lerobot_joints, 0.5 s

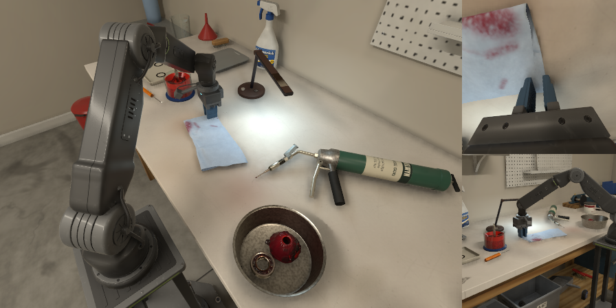R joints -42 44 80 0 55 -126, 418 317 16, 0 0 -100, 20 98 0, 16. Camera 75 -297 530, 39 57 -72, 81 -59 -2
{"j1.pos": -42.5, "j2.pos": 44.5, "j3.pos": 80.4, "j4.pos": 0.0, "j5.pos": 55.4, "j6.pos": -125.8, "grip.pos": 17}

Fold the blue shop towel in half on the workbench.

{"j1.pos": -42.4, "j2.pos": 44.9, "j3.pos": 80.8, "j4.pos": 0.0, "j5.pos": 54.5, "j6.pos": -125.8, "grip.pos": 9}
